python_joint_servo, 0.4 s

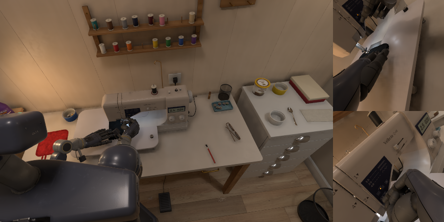R joints 23 -19 -35 115 -62 -31 134, 494 -167 913, 90 36 -24, 37 -93 -1, 0, tips 21 44 80, 17 48 124, 6 43 74, -10 40 66, -22 38 60. L joints 19 -1 -38 110 23 -68 -36, 407 7 796, 15 -11 -98, -59 79 -17, 29, tips 56 -104 74, 27 -144 97, 4 -153 102, -18 -145 98, -40 -123 85. Torso joints 543. Base. Camera -173 -343 1749, 64 -5 -77, -12 -99 -4
right.servo_j([0.410, -0.337, -0.606, 2.001, -1.086, -0.540, 2.334])
right.gripper.move(0.000)
right.move_thumb(0.021, 0.044, 0.080)
right.move_index(0.017, 0.048, 0.124)
right.move_middle(0.006, 0.043, 0.074)
right.move_ring(-0.010, 0.040, 0.066)
right.move_little(-0.022, 0.038, 0.060)
left.servo_j([0.327, -0.013, -0.655, 1.914, 0.408, -1.188, -0.623])
left.gripper.move(0.029)
left.move_thumb(0.056, -0.104, 0.074)
left.move_index(0.027, -0.144, 0.097)
left.move_middle(0.004, -0.153, 0.102)
left.move_ring(-0.018, -0.145, 0.098)
left.move_little(-0.040, -0.123, 0.085)
torso.move(0.543)
base.move(0.000, 0.000, 0.000)

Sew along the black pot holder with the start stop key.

right.servo_j([0.410, -0.336, -0.606, 2.001, -1.085, -0.541, 2.333])
right.move_thumb(0.022, 0.044, 0.080)
right.move_index(0.017, 0.048, 0.125)
right.move_ring(-0.010, 0.040, 0.067)
right.move_little(-0.022, 0.039, 0.059)
left.servo_j([0.322, 0.000, -0.659, 1.907, 0.400, -1.197, -0.607])
left.gripper.move(0.028)
left.move_index(0.026, -0.142, 0.099)
left.move_middle(0.004, -0.152, 0.104)
left.move_little(-0.040, -0.122, 0.085)
